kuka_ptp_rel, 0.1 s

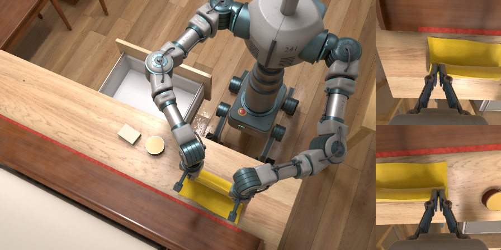R joints 107 19 -97 71 -86 84 -127, 633 -88 880, 11 0 -99, -2 -100 0, 3. L joints 88 16 -63 68 66 -104 46, 643 97 880, 10 0 -100, 0 -100 0, 4. Torso joints 236. Base. Camera 879 81 2112, -32 -20 -93, -43 90 -5

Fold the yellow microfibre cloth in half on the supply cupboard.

R: PTP_REL {A1 -0.85, A2 -2.10, A3 0.03, A4 -5.13, A5 0.74, A6 0.84, A7 -3.04}
R: GRIP(1.7)
L: PTP_REL {A1 0.70, A2 -2.05, A3 -0.36, A4 -5.30, A5 -0.15, A6 0.59, A7 -2.76}
L: GRIP(0.0)
